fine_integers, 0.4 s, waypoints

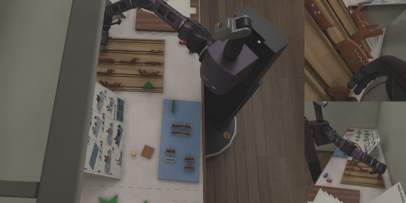R 355 -582 55, 22 -17 -96, 62 78 0, 20, tips 12 23 105, 20 55 105, 5 56 105, -8 34 55, -18 33 50. Base. Camera 684 295 1485, -23 -29 -93, -80 61 0
35514,-58241,5458,9481,27129,-1296,1972,1230,2320,10454,2018,5548,10515,484,5557,10493,-799,3397,5538,-1808,3281,5005,0,0,0

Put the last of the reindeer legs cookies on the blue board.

35471,-58231,4144,9478,27110,-1323,1952,1230,2335,10462,2019,5544,10517,480,5484,10494,-797,3387,5493,-1793,3281,4952,-16,10,-2
